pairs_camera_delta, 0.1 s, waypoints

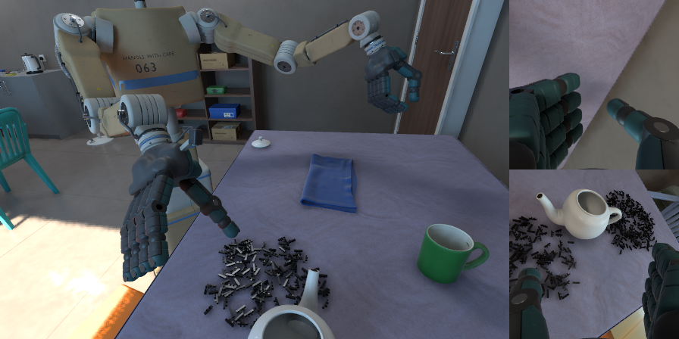R -108 122 455, 41 88 -23, -60 7 -80, 156, tips 0 -96 181, 43 93 184, 14 93 184, -14 93 184, -43 93 184. L 477 -222 844, 51 85 11, 86 -51 -7, 37, tips 0 33 181, 43 -30 184, 14 -30 184, -14 -30 184, -43 -30 184. Camera 490, -7 -87 -49

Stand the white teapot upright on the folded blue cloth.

R: position x=+33 y=-4 z=-5 rotation rx=+4.6 ry=+22.3 rz=-12.5 thumb thumb_x=+0 thumb_y=+0 thumb_z=+0 index index_x=+0 index_y=+0 index_z=+0 middle middle_x=+0 middle_y=+0 middle_z=+0 ring ring_x=+0 ring_y=+0 ring_z=+0 little little_x=+0 little_y=+0 little_z=+0 | L: position x=+26 y=-9 z=-9 rotation rx=-4.5 ry=-0.4 rz=-5.2 grip=-1 thumb thumb_x=+0 thumb_y=-1 thumb_z=+0 index index_x=+0 index_y=+0 index_z=+0 middle middle_x=+0 middle_y=+0 middle_z=+0 ring ring_x=+0 ring_y=+0 ring_z=+0 little little_x=+0 little_y=+0 little_z=+0
